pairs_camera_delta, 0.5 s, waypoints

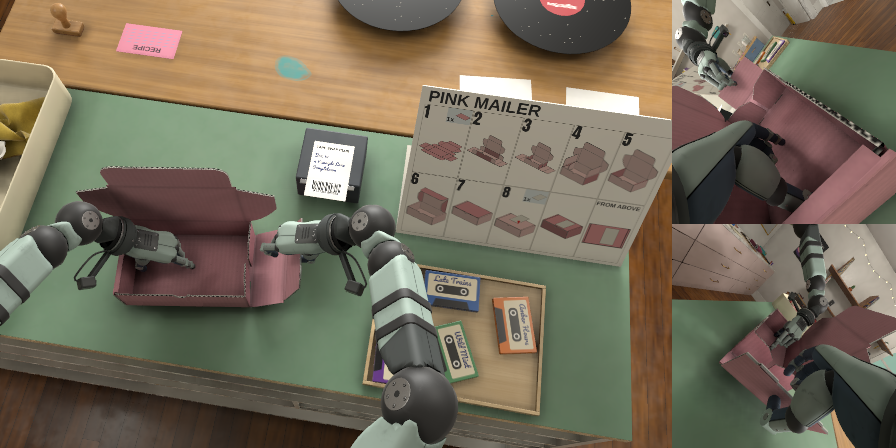R -85 58 1081, -26 34 90, -96 -20 -20, 19, tips 14 17 91, 14 61 92, 6 37 63, -8 34 55. L -306 76 1144, 1 37 93, -100 1 1, 53, tips 18 7 103, 13 -80 106, 5 -37 62, -8 -33 56. Base. Camera 1100, 1 -38 -92

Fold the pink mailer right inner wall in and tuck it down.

R: position x=-38 y=-11 z=-18 rotation rx=-0.4 ry=+1.7 rz=-0.7 grip=-1 thumb thumb_x=+0 thumb_y=+1 thumb_z=-1 index index_x=+0 index_y=+0 index_z=+0 middle middle_x=+0 middle_y=+0 middle_z=+1 ring ring_x=+0 ring_y=+0 ring_z=+0 | L: position x=-2 y=+7 z=+13 rotation rx=-0.7 ry=-1.0 rz=+0.2 grip=-1 thumb thumb_x=+0 thumb_y=+0 thumb_z=+1 index index_x=+0 index_y=+0 index_z=-1 middle middle_x=+0 middle_y=+0 middle_z=+1 ring ring_x=+0 ring_y=+0 ring_z=+0 | base forward=+0 left=+0 turn_left=+0.0
